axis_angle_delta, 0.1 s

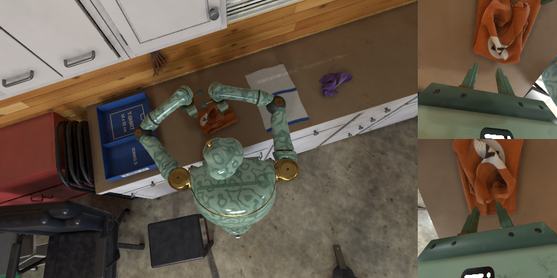R 490 26 110, 1 0 -100, 88 48 1, 38. L 482 175 129, 2 -8 -100, -94 -34 1, 39. Base. Camera -69 7 1246, 32 8 -94, -7 -99 -11

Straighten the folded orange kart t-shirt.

right position: -0.7 1.1 -0.7; rotation: 0.00 0.01 1.00 3.7
left position: 0.2 0.2 -0.1; rotation: -0.97 -0.23 0.01 4.6
base: 0.0 0.0 0.0
